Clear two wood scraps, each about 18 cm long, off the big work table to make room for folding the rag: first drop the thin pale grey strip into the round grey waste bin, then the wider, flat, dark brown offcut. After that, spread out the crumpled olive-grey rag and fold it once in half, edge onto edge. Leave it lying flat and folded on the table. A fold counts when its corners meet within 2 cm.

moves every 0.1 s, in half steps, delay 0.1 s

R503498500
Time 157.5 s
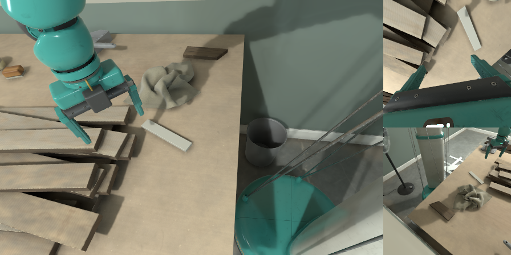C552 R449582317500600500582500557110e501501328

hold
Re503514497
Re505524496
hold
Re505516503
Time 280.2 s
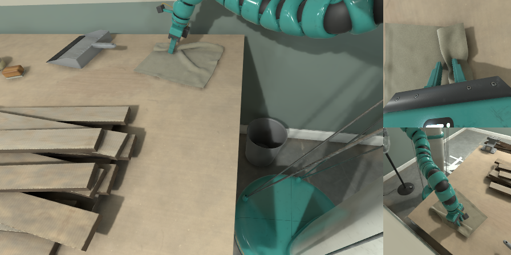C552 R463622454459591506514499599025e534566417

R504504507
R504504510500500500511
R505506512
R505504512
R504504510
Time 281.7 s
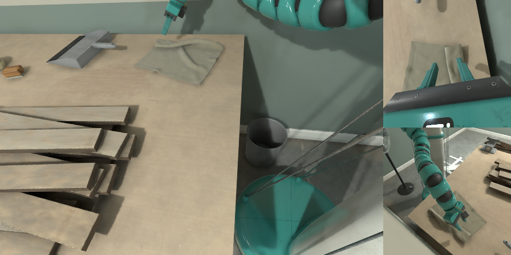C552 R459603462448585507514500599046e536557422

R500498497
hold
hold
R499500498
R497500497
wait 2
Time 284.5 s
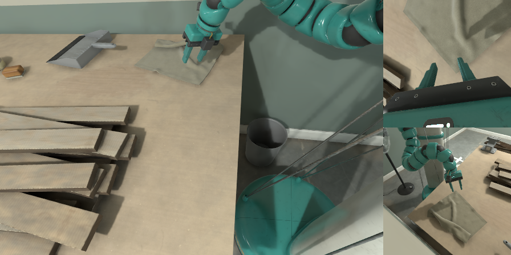C552 R488606406460590514584530545050e561567414

hold
R500500497
hold
hold
R504512499498502494500
R507526499494506487500
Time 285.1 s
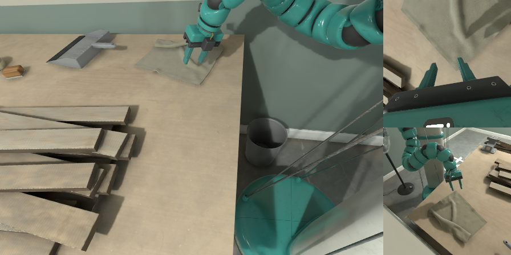C552 R488606405461591514584530545050e560568414

R508538501491508481500
R508540501490508480500
R507538499491508481500
R506534498493506483500
R503532497494506484500
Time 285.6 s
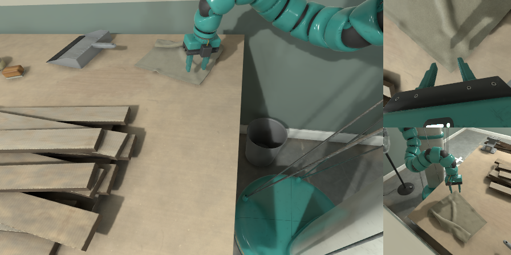C552 R490616406477597508591519537050e554571412

R500530497495506486500
R499528498495506486500
R500524500495506488500
R500512497498504494500
hold
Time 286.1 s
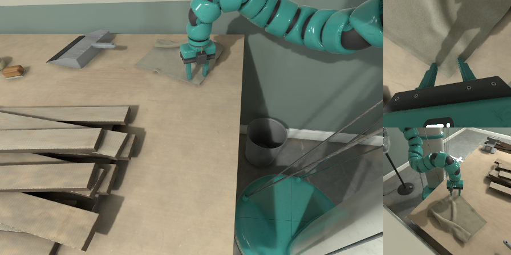C552 R490623406490599503595509531050e549572409

R500504497500500500500
R500504497500500500490
hold
hold
hold
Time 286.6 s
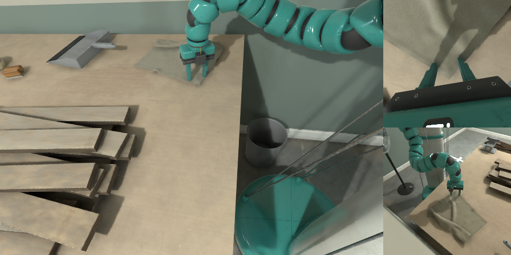C552 R490624406491600503595508531047e548572408

hold
hold
R500502497501500502490
hold
hold
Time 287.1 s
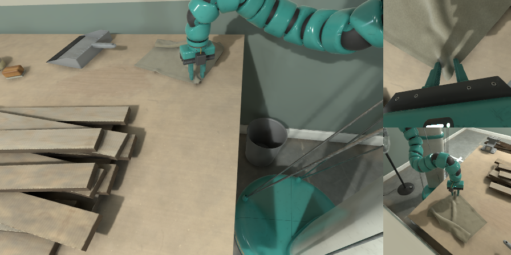C552 R490624406491599504595508531030e549572408

hold
R500502500498498501490
hold
hold
R500502497
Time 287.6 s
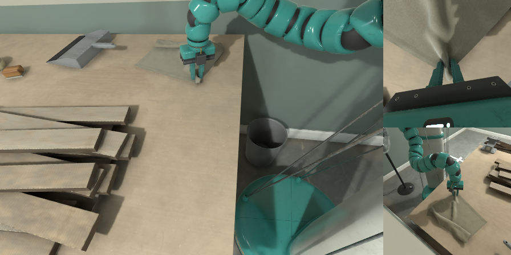C552 R490624406490599503595508531020e549572409

R500502497501500502490
hold
hold
hold
R502502499500500500495
R502502499500500500495
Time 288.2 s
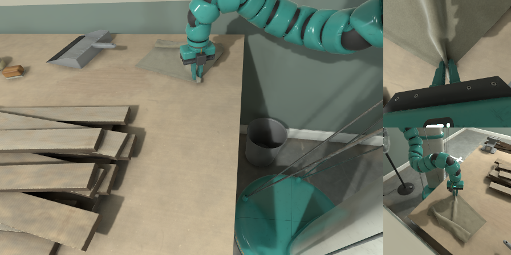C552 R490624406490599503595508531005e549573409

hold
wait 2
R499502498500500500490
hold
hold
R502502499
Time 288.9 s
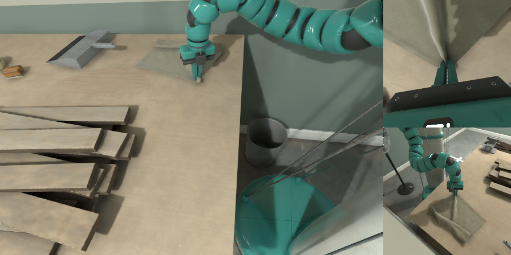C552 R490624406491600503595508531005e549572409

hold
hold
R507490483501498502500
R514480464501494504500
R522482446502490506500
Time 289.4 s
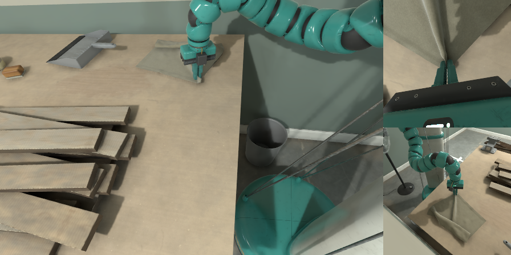C552 R492622403489599504594509533004e551571409

R527488437500490506500
R529494430498490504500
R529498430498490504500
R527504434501490504500
R524506439501490504500
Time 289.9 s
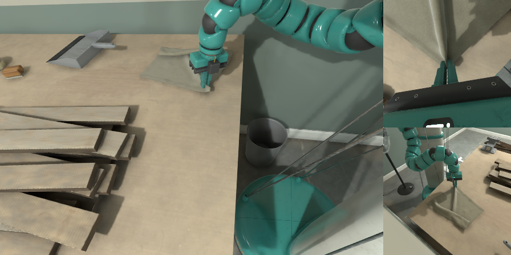C552 R499621386483599504590513542004e556572407

R520508447500492503500e514506488
R515508457498494504540
R509506476498496501540
R503502492500498500540
R500500497500498500540
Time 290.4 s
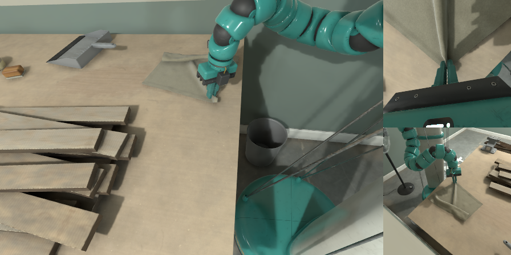C552 R502622378481598503588515546013e558573404

R502500496500500500537
hold
hold
hold
hold
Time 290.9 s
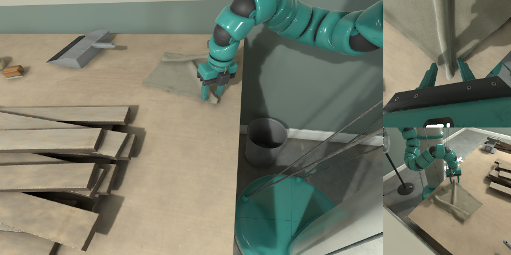C552 R502622377481598503588515546050e558573404

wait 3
R500476500501498504500
R498450501505496509500
R492428509510492518500
R483420520513490523500e512446526
R469434546516490521500e515452529
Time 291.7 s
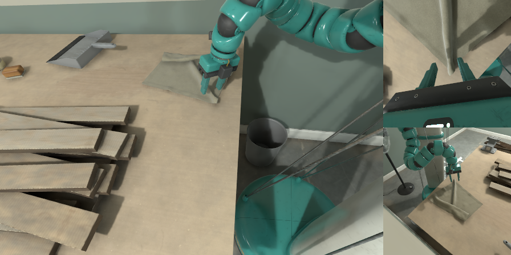C552 R502611379472596507584521550050e559565408

R452458569517490517500e510476523
R444478584518492514500e503498519
R441488587518492511500e498518510
R441494587517492507500e483524505
R442496586514492501500
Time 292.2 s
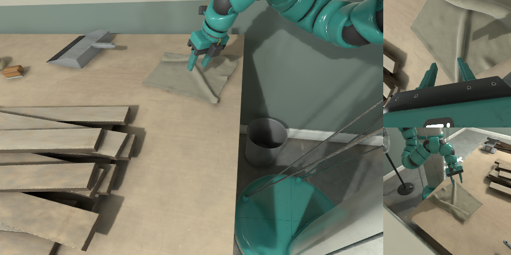C552 R488604399459590517577523560050e559565412

R443496587516494500500
R442494588516494500500
R441494587516494500500
R443496587516494500500
R446496584514492501500
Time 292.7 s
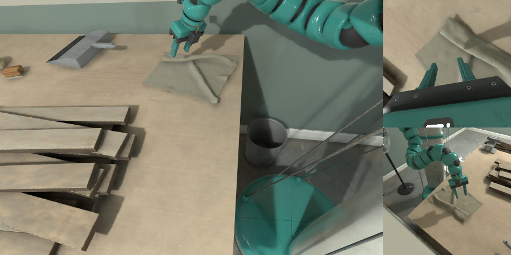C552 R473604422460588524573515567050e549564411

R448494577514494501500
R458494561513496499500e448516487
R470496542510496499500
R484494525
R497498508504500502500
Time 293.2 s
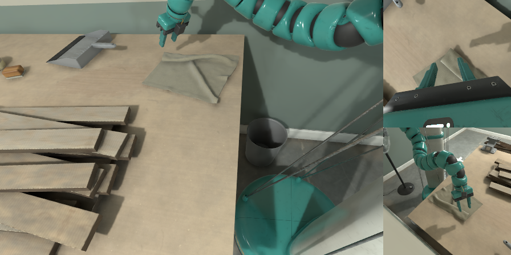C552 R462603439460587529570508571050e539565408

R500498500
hold
R500502500500500500520
R497510505500506497500
R494522511502512493500
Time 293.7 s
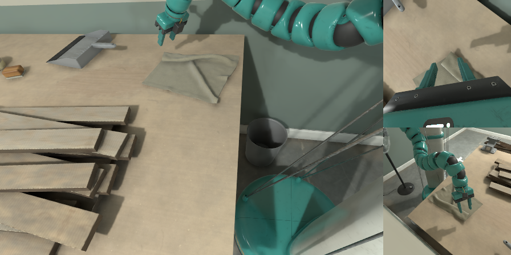C552 R462604440460586530570508571050e538565407

R492530515502516490500
R493536517502518487500
R494532511502514490500
R494530505502508493500
R497526505
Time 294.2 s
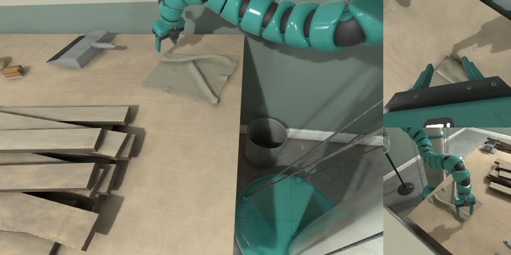C552 R460613444472589535579501561070e527565399

R497524503
R498526501
R498526501
R499516498
hold
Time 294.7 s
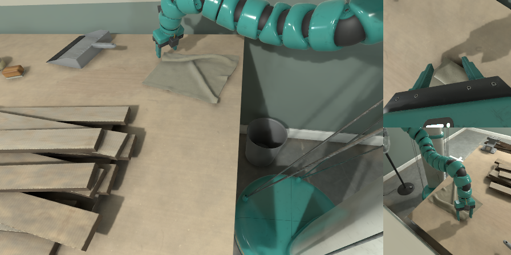C552 R459620445473589536580500561070e526567398

hold
R502498499500502500489
hold
R502498499500500500500
hold
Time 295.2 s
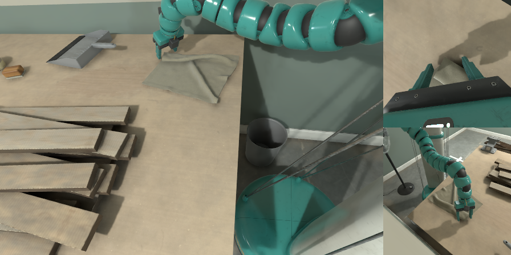C552 R459620445473589536580500560070e526567397

hold
hold
R500498497500500500488
hold
R500498497500500500490
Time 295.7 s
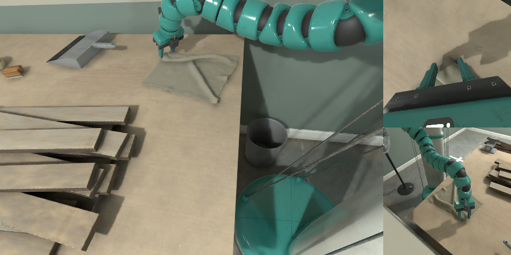C552 R459620445473589536580500560047e526567397

R500500500500500500490
R500500500500500500497
R502498499
hold
R502498499501500502490
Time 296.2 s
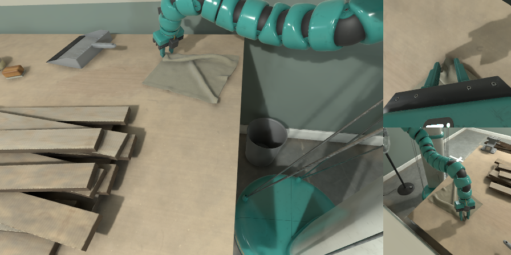C552 R459620445473589536580500560034e526567397

hold
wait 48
R500498497500500500490
R500498497500500500490
R502498499500500500490
hold
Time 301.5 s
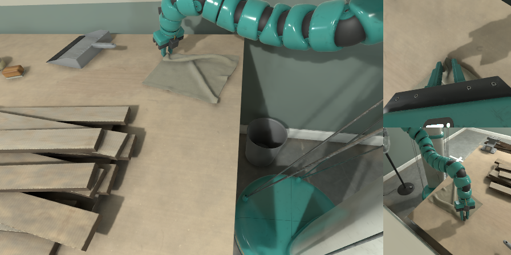C552 R459620445472589536580500560018e526567398

R502498499500500500497
hold
hold
R502500499500500500508
hold
hold
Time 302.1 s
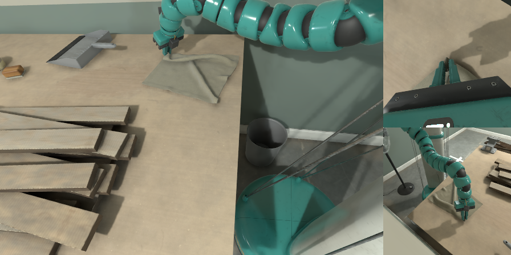C552 R459620445472589536580500560011e527567398

R499498498500500500495
R500498497500500500494
R502498499502500499494
R502498499
R500498497500500500500
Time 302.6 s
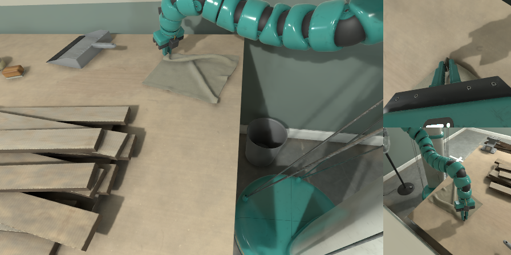C552 R459620445473589536580500560003e526567397

hold
hold
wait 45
R502476509
R502454520
R499440533501502502500
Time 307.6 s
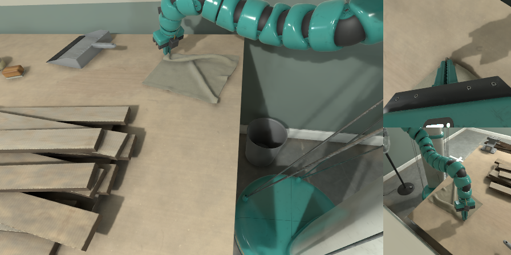C552 R459617446473589536580500560003e526564399

R499444541
R494468551501504502500
R491498556
R491522548
R491530535
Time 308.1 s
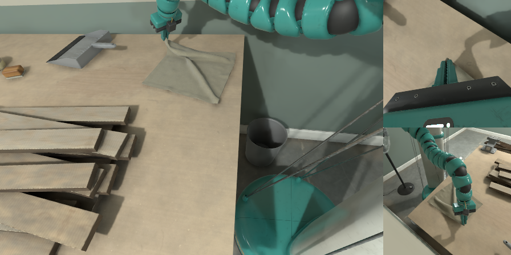C552 R457610459473589537581500558003e519555403

R490534522501502502500
R492540512
R491538508
R493534504
R493520501503500500500
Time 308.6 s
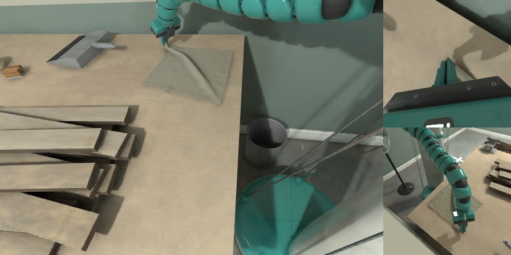C552 R455620464473589538582500558003e515554406

hold
hold
hold
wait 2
R504500499
hold
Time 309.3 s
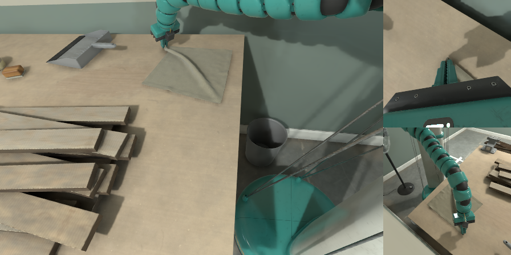C552 R454622464473588539582499558003e515555406

hold
R502500499
hold
hold
R502498499500500500537
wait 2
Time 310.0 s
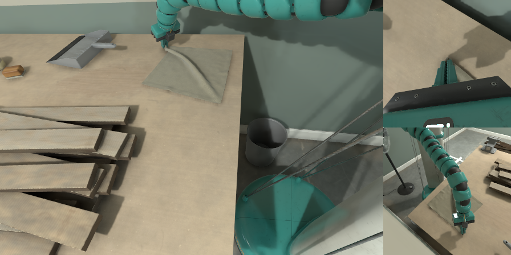C552 R454622464473588539582499558003e515555406

hold
hold
hold
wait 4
R502496499
hold
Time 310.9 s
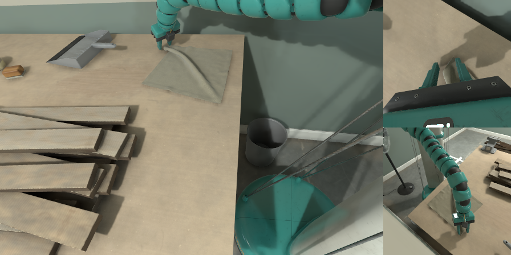C552 R454622465473588539582499558040e515555406

hold
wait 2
R500482497500492500500e506488500
R500464497500484500500
R500448497500476500500
R499444496500468500500
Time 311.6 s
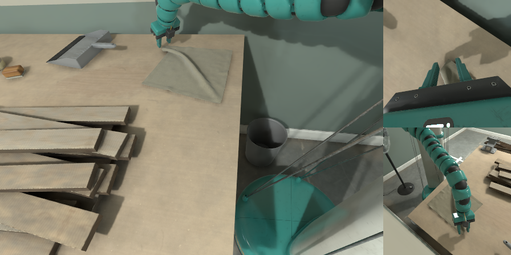C552 R454617464471589536577499564040e517553406

R497446487500464500500
R496456474500464500510
R493470458500464500500
R492482446500464500500
R491492436498464501500
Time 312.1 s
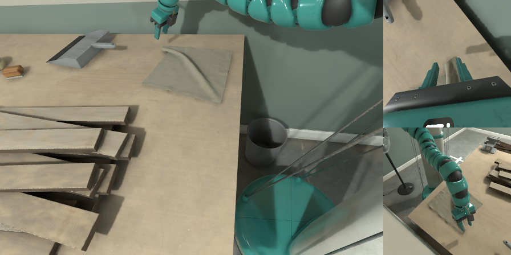C552 R453607458461589525553499585050e524556409

R490500429497462500500
R489500427499462498500
R491502426500464500500
R491500426498464501500
R490498429497462500500
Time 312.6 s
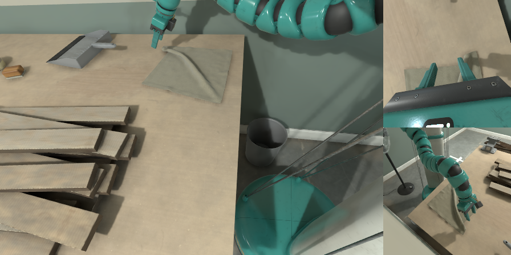C552 R451607439455589511522499598050e529563410

R489498427499462498500
R491502426499464498500
R491502426498464501500
R491500426498464501500
R492500430500464500500
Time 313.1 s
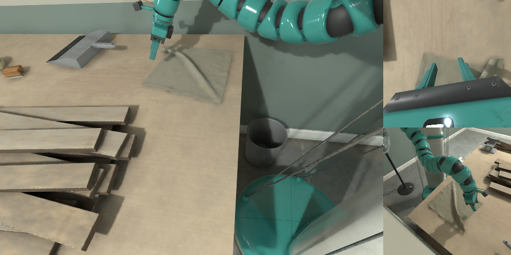C552 R449607420454589495489499599050e528566407

R492500433499466498500
R495500446499472498500
R497500460499480498500
R499500477500490500500
hold
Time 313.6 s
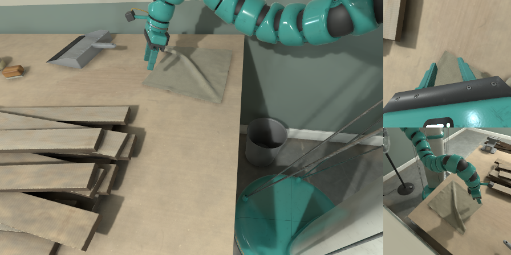C552 R447607406458589484465500594050e525566403

hold
hold
hold
R500516500500500497500
R498536501500500494500
R497548503503500492500
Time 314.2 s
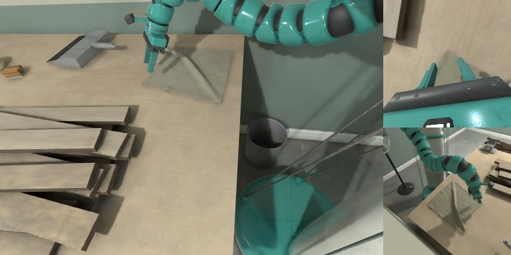C552 R447611406459590484464501593050e524567403

R497550503505500493500
R500544500503500495500
R500532500
R500524500
R500522500502500499500
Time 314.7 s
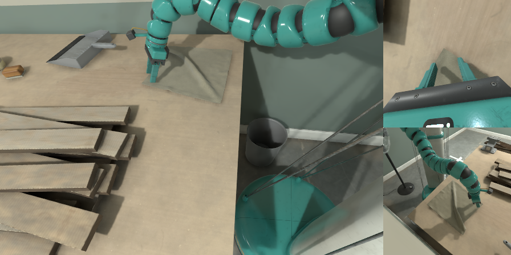C552 R446622407463592486464500593050e522570400

R502512499
hold
hold
R500502497500500500490
hold
hold
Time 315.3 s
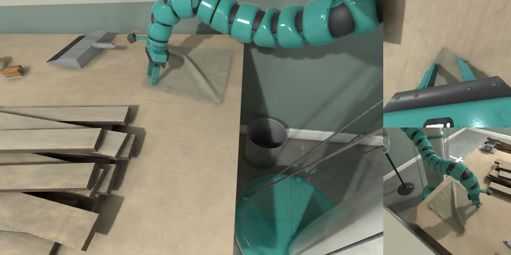C552 R446623407464592486464500593045e522570400

hold
R502502499500500500497
hold
R502502499500500500492
hold
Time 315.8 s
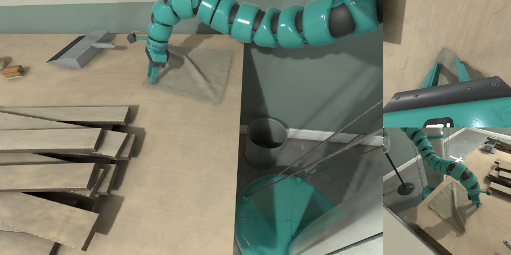C552 R446623407463592486464500593030e522570400

hold
hold
R500502497500500500490
hold
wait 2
R502502499500500500490
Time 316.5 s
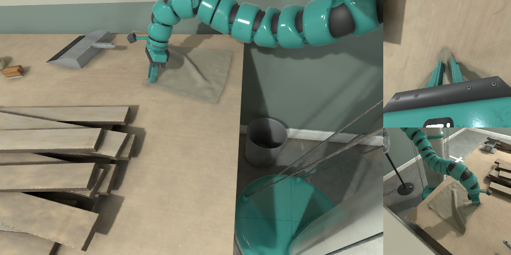C552 R446623407463592486464500593020e522571400

hold
hold
hold
R502502499500500500495
R502502499500500500495
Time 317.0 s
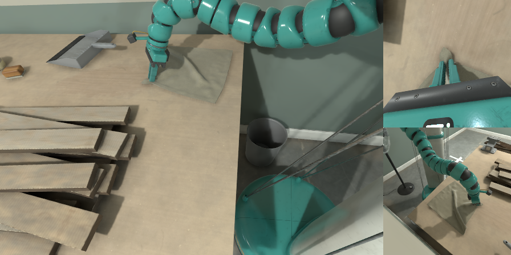C552 R446623407463592486464500593004e522571400

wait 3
R503502497500500500490
hold
hold
R500502497
hold
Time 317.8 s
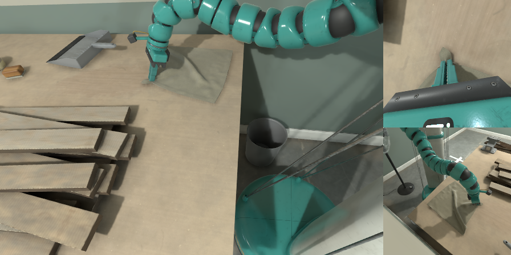C552 R446623407463592486464500593004e523571400

hold
hold
R492488485500496497500
R483476472502492496500e475466477
R476476460502488496500e462458469
R472482456502486496500
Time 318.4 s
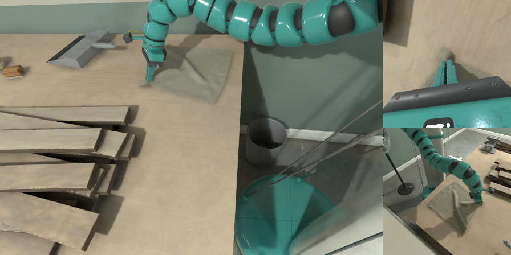C552 R443620402466593485459500591004e518566396

R470498454502486496500
R472506456503486497500
R476512460503488497500
R481514469502490499540
R490508480502494499540
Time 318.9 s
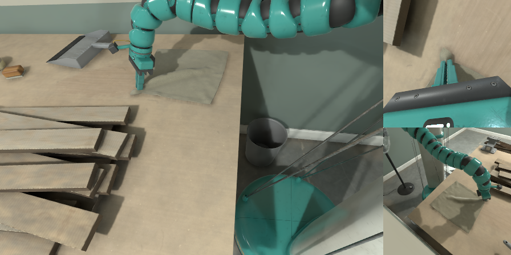C552 R436622392471594482449501586004e508558388

R498500494501498502540
R503498500501500502540
R503500500500500500536
hold
hold
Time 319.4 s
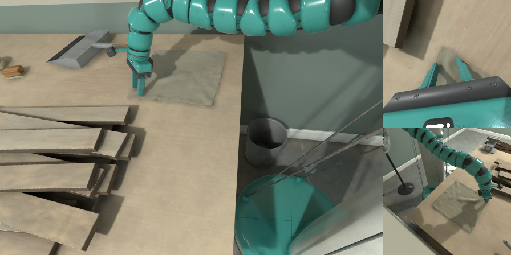C552 R436623391471594482448500585044e508558387

hold
hold
hold
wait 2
R502488499500510500500
R502478499500520500500
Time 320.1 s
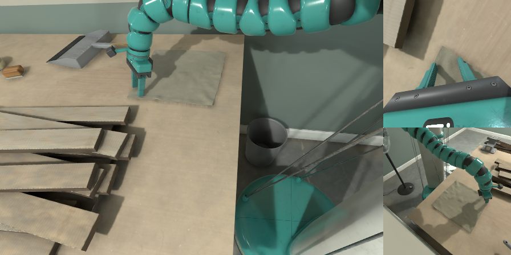C552 R436622391471594483450500587050e508558387

R502466499501528502500
R500460497500534500500
R500452500500538500500
R500448500500538500500e504478478
R504454502500538500500e504476475
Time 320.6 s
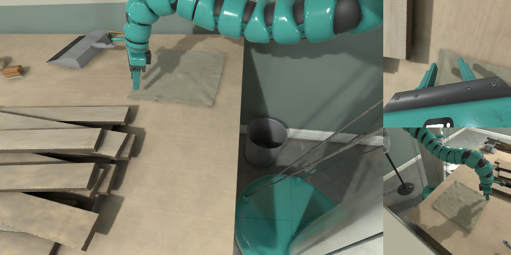C552 R436611391466594493479500598050e511557383

R506460500500538500500e503480476
R507470505500538500500
R507480505500536500500
R508492506502530499500
R507498505502522499500
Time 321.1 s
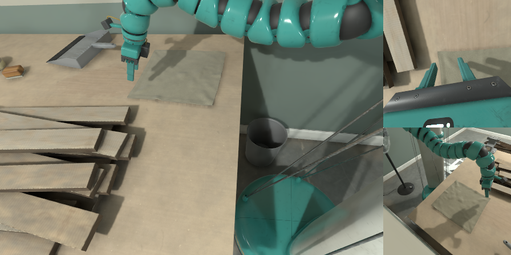C552 R437604393466594504512500599050e512554378

R504500502500512500500
hold
hold
hold
R495518491500502497492
R488538481499504493500
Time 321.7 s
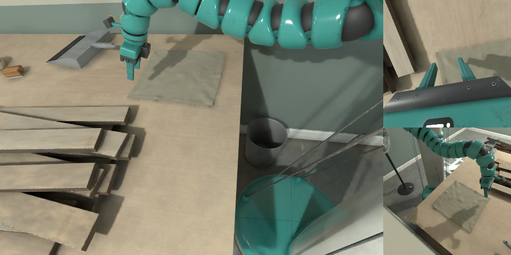C552 R437606393467594506518500598050e512554376

R482554471498506491500
R479558470499506493500
R485552474499504496500
R491538484500504497500
R496532493
